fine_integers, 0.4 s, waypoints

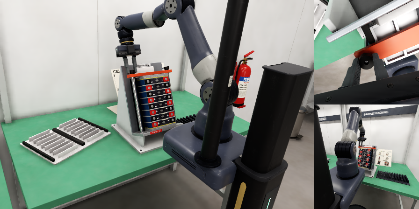R 512 101 353, -41 1 -91, -17 -98 7, 27. Base. Camera -501 746 704, 71 -58 -40, -60 -80 8
51208,10132,35282,30303,-2858,-6575,2692,0,0,0

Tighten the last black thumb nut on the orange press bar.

51315,10056,35209,24795,-14727,-5408,43,13,-10,-3
